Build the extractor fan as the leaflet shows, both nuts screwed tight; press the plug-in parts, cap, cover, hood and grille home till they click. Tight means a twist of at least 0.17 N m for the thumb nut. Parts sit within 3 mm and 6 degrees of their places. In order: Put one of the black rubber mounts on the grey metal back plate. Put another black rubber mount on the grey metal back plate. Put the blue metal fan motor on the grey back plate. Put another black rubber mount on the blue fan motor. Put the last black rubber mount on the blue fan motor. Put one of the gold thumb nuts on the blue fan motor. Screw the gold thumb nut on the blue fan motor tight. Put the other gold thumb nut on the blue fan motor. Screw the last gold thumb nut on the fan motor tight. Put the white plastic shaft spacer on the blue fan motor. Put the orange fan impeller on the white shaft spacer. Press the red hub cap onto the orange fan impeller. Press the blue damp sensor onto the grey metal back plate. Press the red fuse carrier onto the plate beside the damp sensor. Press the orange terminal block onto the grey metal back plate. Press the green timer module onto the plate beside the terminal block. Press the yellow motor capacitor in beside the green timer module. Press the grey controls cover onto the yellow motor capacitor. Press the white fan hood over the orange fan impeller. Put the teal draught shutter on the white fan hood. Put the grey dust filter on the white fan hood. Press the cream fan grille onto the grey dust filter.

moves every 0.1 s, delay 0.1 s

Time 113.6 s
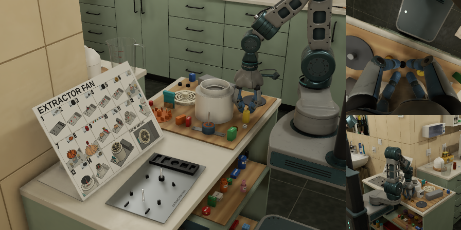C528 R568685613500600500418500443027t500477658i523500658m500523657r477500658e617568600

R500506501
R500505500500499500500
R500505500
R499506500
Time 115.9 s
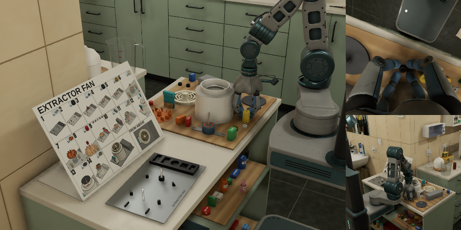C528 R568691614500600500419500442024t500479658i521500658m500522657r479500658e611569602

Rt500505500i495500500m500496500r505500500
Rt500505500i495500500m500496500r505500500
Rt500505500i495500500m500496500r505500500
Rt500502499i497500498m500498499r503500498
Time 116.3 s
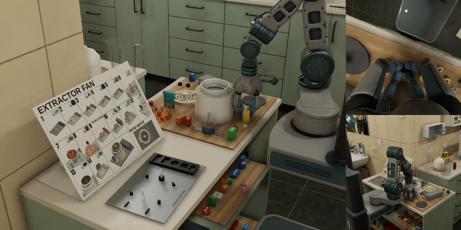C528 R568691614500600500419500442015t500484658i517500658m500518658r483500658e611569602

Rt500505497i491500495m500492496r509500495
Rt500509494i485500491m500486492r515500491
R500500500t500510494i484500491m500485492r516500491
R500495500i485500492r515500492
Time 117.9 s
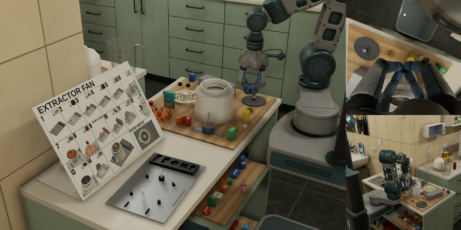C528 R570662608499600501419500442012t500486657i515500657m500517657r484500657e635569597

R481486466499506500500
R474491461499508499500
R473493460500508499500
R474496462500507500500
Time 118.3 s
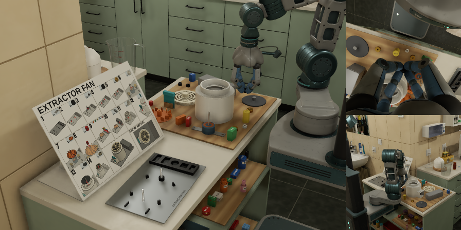C528 R562656593500600501413500450012t500486657i515500657m500517657r484500657e632568599

R472501465499505500500
R471503466499505500500
R471503466499505501500
R472503465499504501500
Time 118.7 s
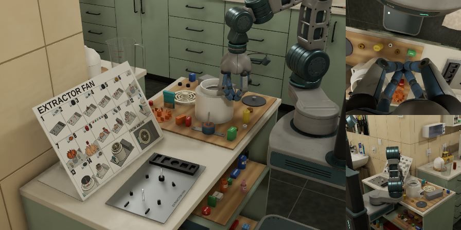C528 R550656578500600501409501458012t500486657i515500657m500517657r484500657e616568600

R473503466499504500500
R472503466500504500500
R471502466500504501500
R472503466500505501500
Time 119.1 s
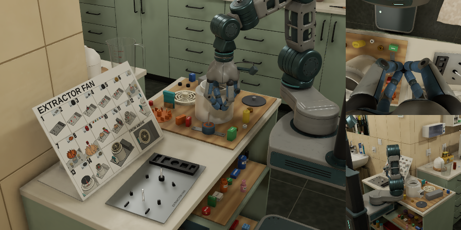C528 R537657563501600501407501463012t500486657i515500657m500517657r484500657e600568594

R472503467499505501500
R471503467499504501500
R472503466500504501500e469511478
R472505465500504500500
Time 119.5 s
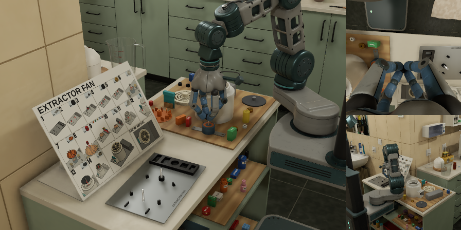C528 R525658549500600501405500470012t500486657i515500657m500517657r484500657e585571586

R472506464499503500500
R471507464499502501500
R471508464500502501500
R472508464500502501500
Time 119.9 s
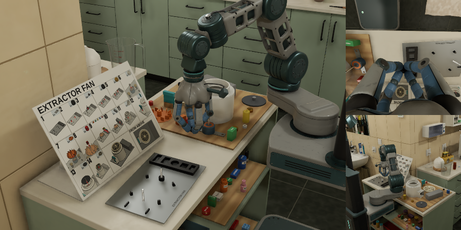C528 R513661533501600501403501474012t500486657i515500657m500517657r484500657e570576576

R471508464500502501500
R471508464499502501500
R471508464499502501500e471520472
R471508465500502501500
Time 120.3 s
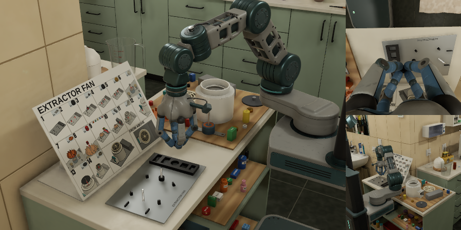C528 R500665517501600501403501477012t500486657i515500657m500517657r484500657e556583563

R472508465500502501500
R471508464500502501500
R472508464499502501500
R478508471
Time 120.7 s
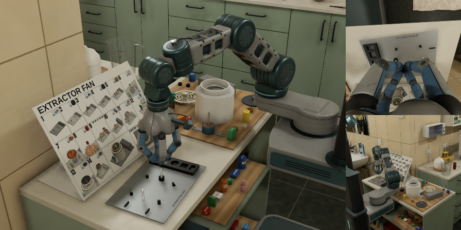C528 R488668502501600501402501480012t500486657i515500657m500517657r484500657e543592549

R485509480
R488508486500500501500
R488509486
R488509485
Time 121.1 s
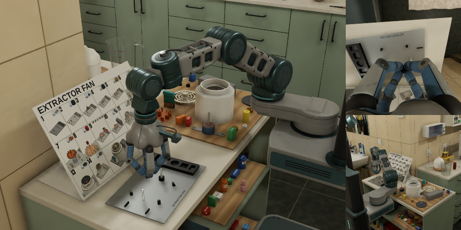C528 R481672493500600501402500481012t500486657i515500657m500517657r484500657e536598540

R489508486
R493506491
R497503496
hold
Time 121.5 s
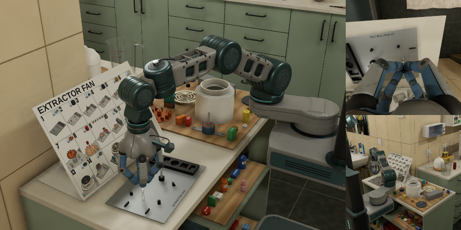C528 R477675488500600501402500481012t500486657i515500657m500517657r484500657e532602534

hold
hold
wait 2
R501502501
R501506501
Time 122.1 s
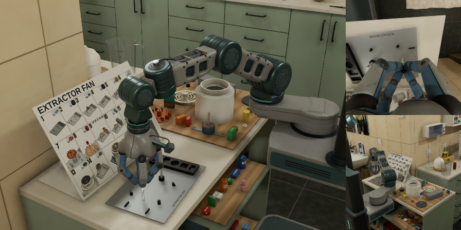C528 R477675488500600501402500481012t500486657i515500657m500517657r484500657e532602534

R501507501
R500507501
R501507502e500506504
R502507502499500500500
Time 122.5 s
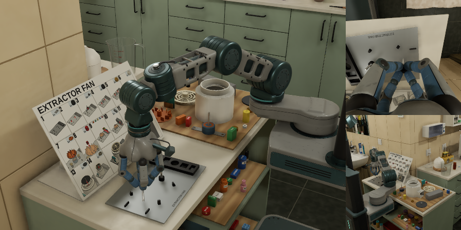C528 R477678489500600501402500481012t500486657i515500657m500517657r484500657e532603534

R501505501
hold
hold
hold
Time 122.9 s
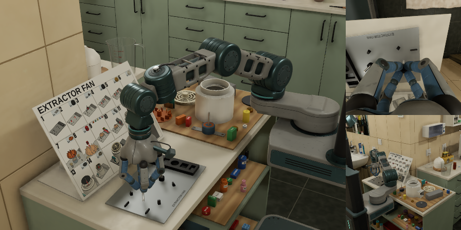C528 R478680489500600500402500481012t500486657i515500657m500517657r484500657e532605536

R500499501
hold
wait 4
R499500500500500499500
R499501499
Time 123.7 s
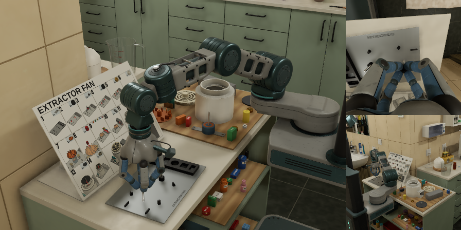C528 R478680489500600500402500481012t500486657i515500657m500517657r484500657e532604536

R500503499
R501503500
R500502501
R500502501
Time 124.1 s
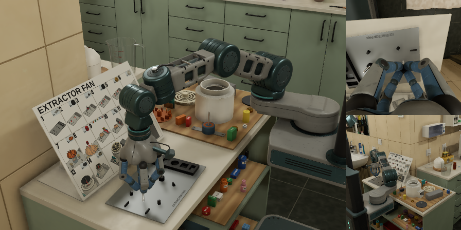C528 R477680489501600500402500481012t500486657i515500657m500517657r484500657e531605535

R500502500
R500502500t500508496i485501492m500485492r515501492
R500502500
R500502500
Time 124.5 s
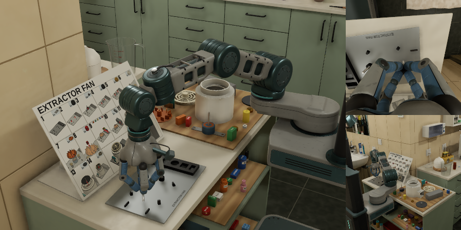C528 R477681489501600500402501481012t500486657i515500657m500517657r484500657e531605535

R500502500i485501492r515501492
R500502500i485501492r515501492
R500502500i485501492r515501492
R500503500i485501492r515501492
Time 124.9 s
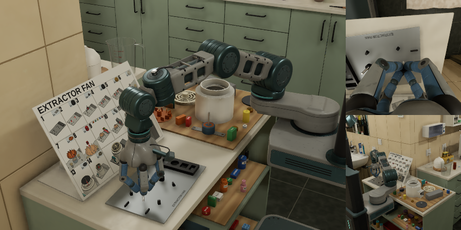C528 R477682489501600500402501481012t500486657i515500657m500517657r484500657e531606535

R500505500i485501492r515501492
R500506500i485501492r515501492
R500506500i485501492r515501492
R500506500i485501492r515501492
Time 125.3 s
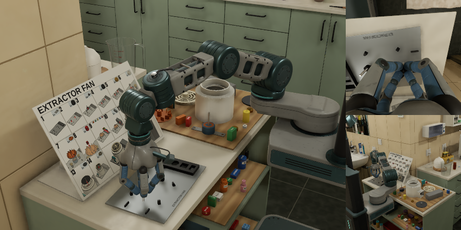C528 R477685489501600500402501481012t500486657i515500657m500517657r484500657e531606535

R500506500i485501492r515501492
R500505500i485501492r515501492
R500505500i485501492r515501492
R500506500i486501492r515501492
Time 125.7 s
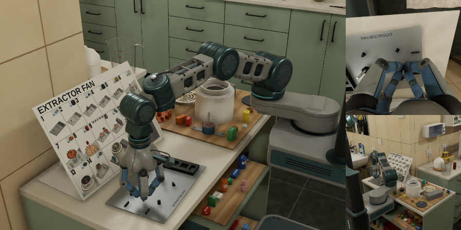C528 R477687489501600500402501481012t500486657i515500657m500517657r484500657e531607535

R500506500i486501492r515501492
R500505500i486501492r515501492
R500505500i486501493r515501492
R500504500i486501493r515501492
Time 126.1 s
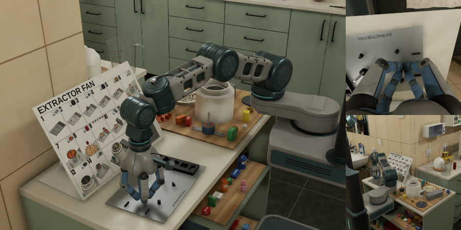C528 R477689489501600500402501481012t500486657i515500657m500517657r484500657e531608535

R500503500
R500502500i486501493r515501492
R500502500i486501493r515501492
R500502500i486501493r515501492
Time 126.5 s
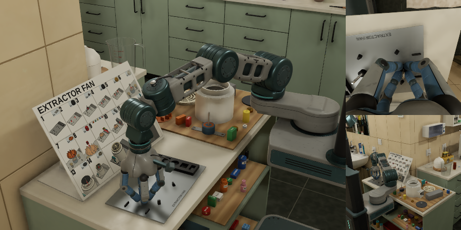C528 R477691489501600500402501481012t500486657i515500657m500517657r484500657e530609535

R500503500i486501492r515501492
R500503500i486501492r515501492
R500502500i486501493r515501492
Ri486501493r515501492
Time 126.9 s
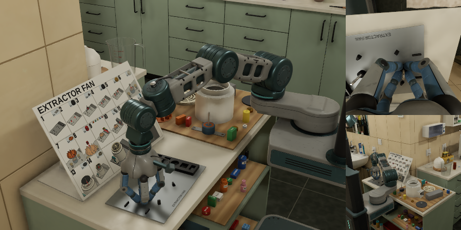C528 R477691489500600500402500481012t500486657i515500657m500517657r485500657e530609535

R500500500i486501493r515501492
Ri486501492r515501492
Ri486501492r515501492
Ri486501492r515501492
Ri486501493r515501492
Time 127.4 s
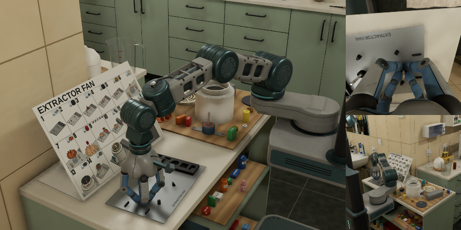C528 R477691489501600500402500481012t500486657i515500657m500517657r485500657e530609535

Ri486501493r515501492
Rt500507496i486501493m500486492r514501492
Rt500504498i493501497m500493497r507501497
Rt500499500i501500500m500501500r499500500
Rt500498500i502500500m500503500r498500500
Rt500496500i504500500m500504500r496500500
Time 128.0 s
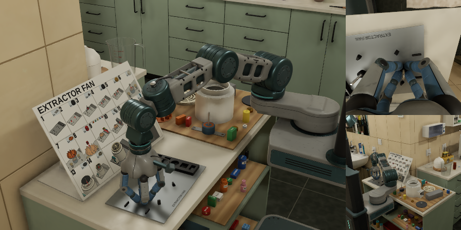C528 R477691489501600500402500481015t500484657i517500657m500518657r483500657e530609535

Rt500493500i506500500m500506500r494500500
Ri506500500r493500500
Rm500502500r494500500
Rr495500500
